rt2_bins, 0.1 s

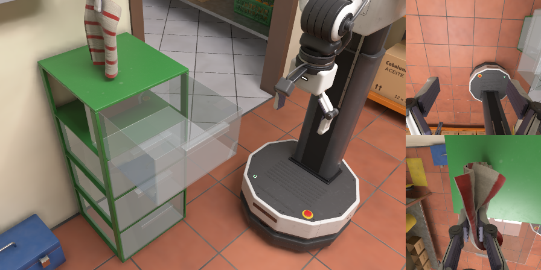R 685 -495 1117, 25 -1 -97, -97 -3 -25, 11. L 680 247 1112, 0 0 -100, 0 -100 0, 96. Camera 1257 534 1580, -54 -53 -65, -72 69 4

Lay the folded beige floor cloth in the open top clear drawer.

0 128 149 127 128 128 127 238 128 128 128 128 128 128 0
